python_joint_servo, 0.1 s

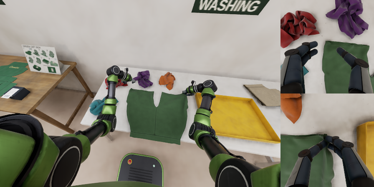R joints 19 33 71 45 -95 70, 716 -340 76, 40 0 -92, 0 -100 0, 0, tips 0 -7 145, 12 4 147, -12 7 147. L joints 5 29 89 43 -93 86, 719 200 151, 47 0 -88, -1 -100 0, 49, tips 0 34 145, 12 -33 147, -12 -33 147. Torso joints 571. Base. Head 8 52. Camera 110 10 790, 61 9 -79, 14 -99 0
right.servo_j([0.335, 0.573, 1.237, 0.792, -1.663, 1.222])
right.gripper.move(0.000)
right.move_thumb(0.000, -0.007, 0.145)
right.move_index(0.012, 0.004, 0.147)
right.move_middle(-0.012, 0.007, 0.147)
left.servo_j([0.095, 0.501, 1.560, 0.742, -1.632, 1.501])
left.gripper.move(0.049)
left.move_thumb(0.000, 0.034, 0.145)
left.move_index(0.012, -0.033, 0.147)
left.move_middle(-0.012, -0.033, 0.147)
torso.move(0.571)
base.move(0.000, 0.000, 0.000)
head.move(0.140, 0.907)

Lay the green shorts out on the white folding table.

right.servo_j([0.339, 0.602, 1.131, 0.782, -1.624, 1.176])
right.move_thumb(0.000, 0.010, 0.137)
right.move_index(0.012, -0.010, 0.140)
right.move_middle(-0.012, -0.007, 0.141)
left.gripper.move(0.050)
